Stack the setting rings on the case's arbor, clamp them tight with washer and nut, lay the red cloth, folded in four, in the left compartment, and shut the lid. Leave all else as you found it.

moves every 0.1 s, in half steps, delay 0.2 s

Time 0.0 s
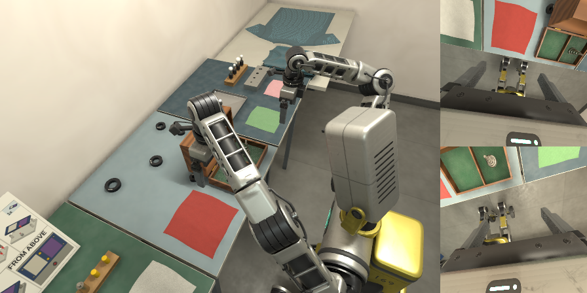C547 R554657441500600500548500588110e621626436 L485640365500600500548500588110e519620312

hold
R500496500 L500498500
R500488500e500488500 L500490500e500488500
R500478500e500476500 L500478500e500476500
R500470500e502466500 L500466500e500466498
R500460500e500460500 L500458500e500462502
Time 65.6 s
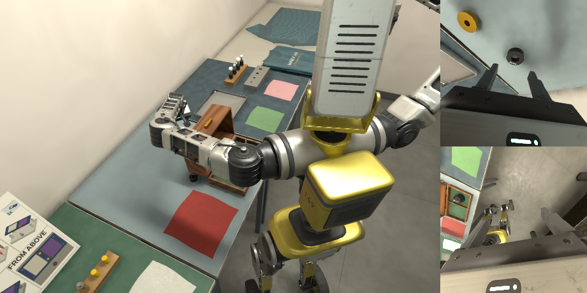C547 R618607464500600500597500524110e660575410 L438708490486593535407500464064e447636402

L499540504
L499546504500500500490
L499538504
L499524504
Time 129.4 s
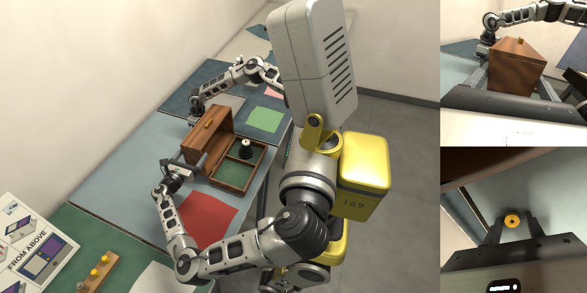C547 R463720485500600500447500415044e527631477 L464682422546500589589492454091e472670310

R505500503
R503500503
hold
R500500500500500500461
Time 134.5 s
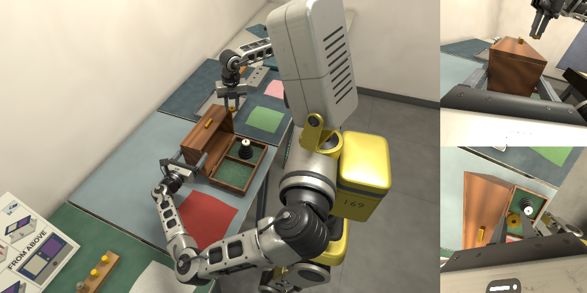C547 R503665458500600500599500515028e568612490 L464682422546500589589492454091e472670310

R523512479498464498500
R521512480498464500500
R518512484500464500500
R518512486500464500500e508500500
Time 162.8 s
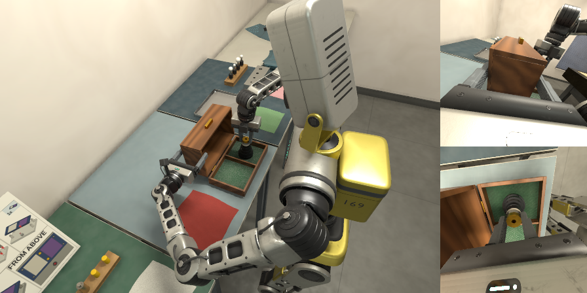C547 R515697446499600500594501466030e573640490 L464682422546500589589492454091e472670310

hold
hold
R500500500500500500495
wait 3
R500500500500518500500
R500500500500550500500
R500500500500570500500
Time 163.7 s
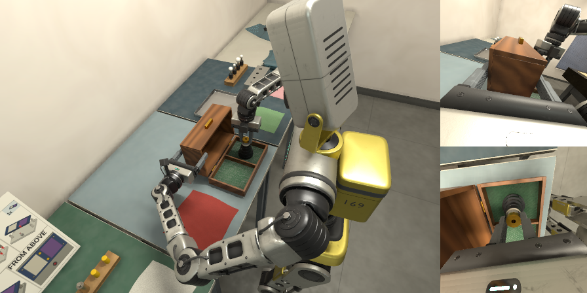C547 R516697446500600500594500465028e573640490 L464682422546500589589492454091e472670310

R500500500500576500500
R500500500500578500500
R500500500500578500500
R500500500500578500500
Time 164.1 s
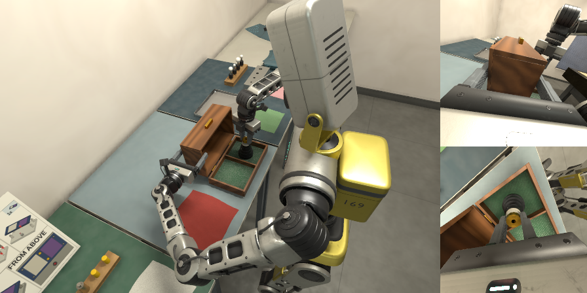C547 R515697446500600500569500427028e573640490 L464682422546500589589492454091e472670310

R500500500500578500500
R500500500500578500500
R500500500500578500500
R500500500500578500500
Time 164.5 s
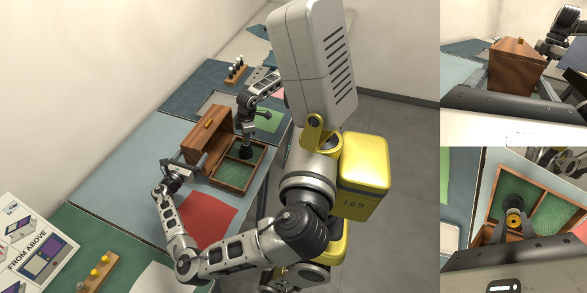C547 R515697446500600500508500400028e573641490 L464682422546500589589492454091e472670310

R500500500500578500500
R500500500500578500500
R500500500500578500500
R500500500500578500500
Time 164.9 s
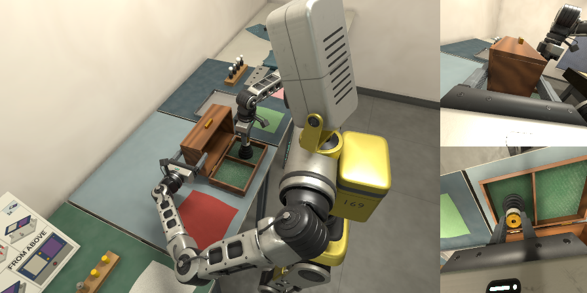C547 R515697446500600501451500413028e572642490 L464682422546500589589492454091e472670310

R500500500500578500500
R500500500500578500500
R500500500500578500500
R500500500500578500500
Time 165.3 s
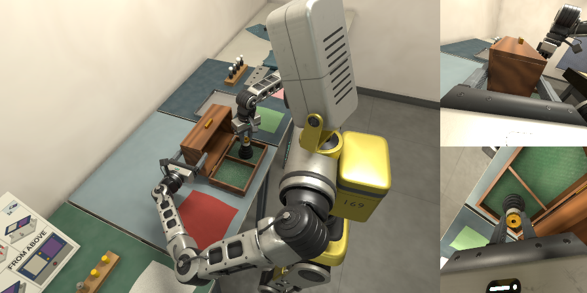C547 R515697446500600500410500456028e572643490 L464682422546500589589492454091e472670310

R500500500500578500500
R500500500500578500500
R500500500500560500500
R500500500500528500500
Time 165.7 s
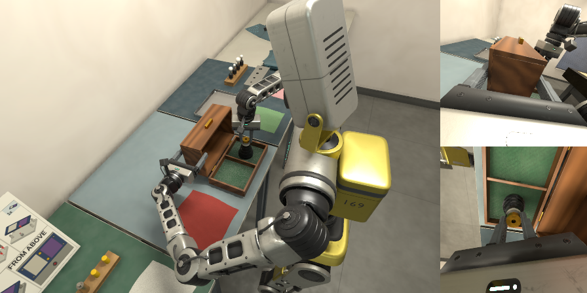C547 R515697446500600500401500515028e573644490 L464682422546500589589492454091e472670310

hold
hold
R500500500500500500516
hold
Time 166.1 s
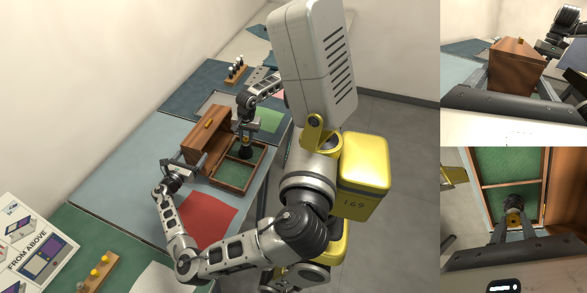C547 R515697446501600500406500534028e573644489 L464682422546500589589492454091e472670310

hold
hold
hold
R500500500500474500500
R500500500500426500500
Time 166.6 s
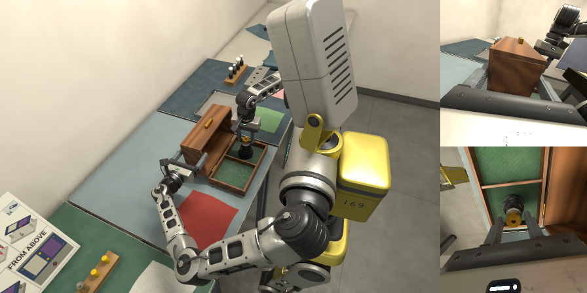C547 R515697446501600500406500534044e573644489 L464682422546500589589492454091e472670310

R502500500500392500500
R502500500500384500500
R500500500500384500500
R500500502500382500500
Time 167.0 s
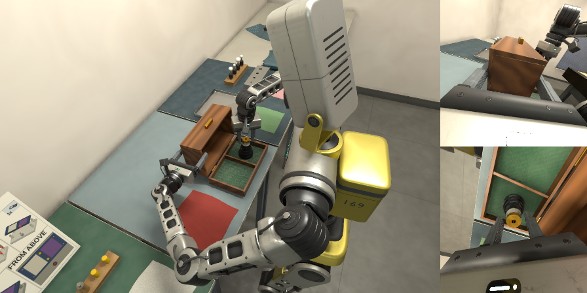C547 R515697446501600500401501486044e573644490 L464682422546500589589492454091e472670310

R500500500500382500500
R500500500500384502500
R500500500500384502500
R500500500500382500500
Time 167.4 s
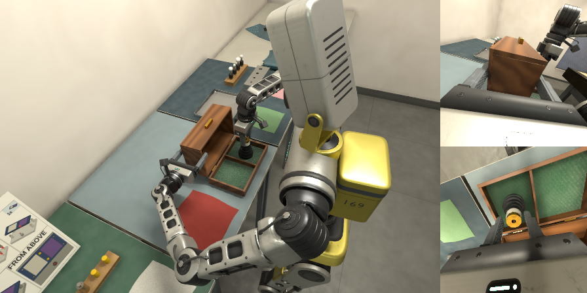C547 R515697446500600501459501409044e573644490 L464682422546500589589492454091e472670310

R500500500500382500500
R500500500500384500500
R500500500500384500500
R500500500500382500500
